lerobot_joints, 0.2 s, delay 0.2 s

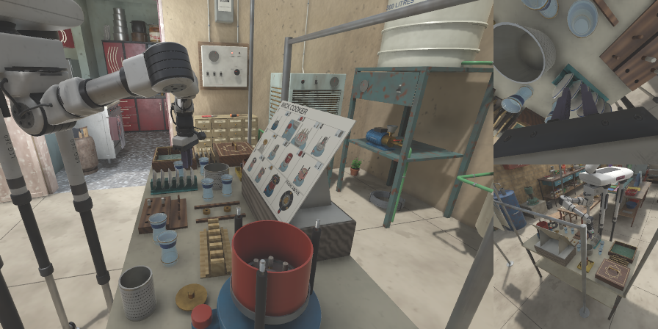R joints 4 109 -104 124 -81 65 -54, 463 337 123, -3 5 -100, -17 -98 -4, 20. Torso joints 687. Base. Camera 854 -536 471, -16 92 -35, 98 18 2
{"j1.pos": 4.2, "j2.pos": 108.9, "j3.pos": -104.1, "j4.pos": 124.3, "j5.pos": -81.3, "j6.pos": 65.0, "j7.pos": -54.1, "grip.pos": 18, "t1.pos": 687.0, "forward.pos": 0.0, "left.pos": 0.0, "turn_left.pos": 0.0}

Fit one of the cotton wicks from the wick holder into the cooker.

{"j1.pos": 13.0, "j2.pos": 106.9, "j3.pos": -102.1, "j4.pos": 138.6, "j5.pos": -87.7, "j6.pos": 69.4, "j7.pos": -56.8, "grip.pos": 18, "t1.pos": 688.5, "forward.pos": -0.1, "left.pos": 0.1, "turn_left.pos": 0.0}
